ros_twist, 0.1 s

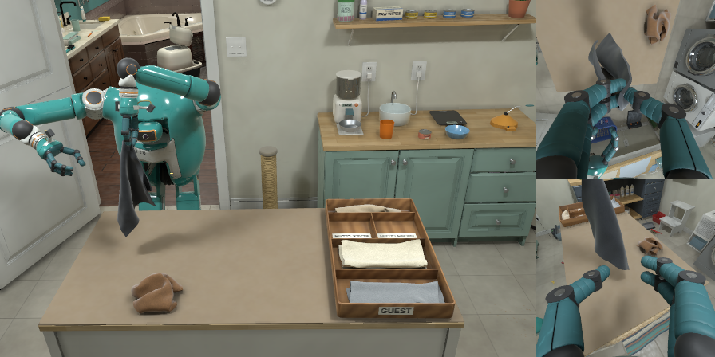R 533 -158 1121, 38 82 -42, 91 -42 0, 40, tips 0 -29 145, 12 28 146, -12 28 147. L 560 53 1218, 30 -8 -95, 95 1 30, 0, tips 0 5 142, 12 -7 145, -12 -8 145. Base. Camera 2010 551 1878, -87 -3 -48, -2 100 -3

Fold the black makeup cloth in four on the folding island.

right_twist: {linear: {x: 0.000, y: 0.000, z: 0.000}, angular: {x: 0.00, y: 0.00, z: 0.00}}
right_gripper: {position: 0.040}
right_thumb: {thumb_x: 0.000, thumb_y: 0.000, thumb_z: 0.000}
right_index: {index_x: 0.000, index_y: 0.000, index_z: 0.000}
right_middle: {middle_x: 0.000, middle_y: 0.000, middle_z: 0.000}
left_twist: {linear: {x: 0.000, y: 0.000, z: 0.000}, angular: {x: 0.00, y: 0.00, z: 0.00}}
left_gripper: {position: 0.000}
left_thumb: {thumb_x: 0.000, thumb_y: 0.000, thumb_z: 0.000}
left_index: {index_x: 0.000, index_y: 0.000, index_z: 0.000}
left_middle: {middle_x: 0.000, middle_y: 0.000, middle_z: 0.000}
cmd_vel: {linear: {x: 0.000, y: 0.000}, angular: {z: 0.00}}
